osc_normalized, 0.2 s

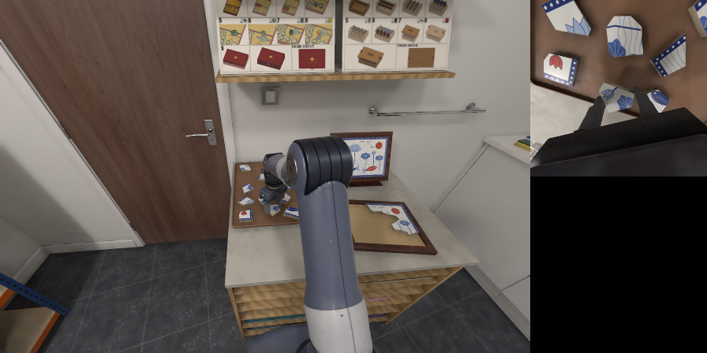R 571 60 877, 0 0 -100, 61 -79 0, 54. Base. Camera 27 146 1492, 77 -7 -63, -10 -100 0

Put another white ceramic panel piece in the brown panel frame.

[-0.015, -0.081, 0.033, 0.000, 0.000, -0.139, 0.21, 0.000, 0.000, 0.000]
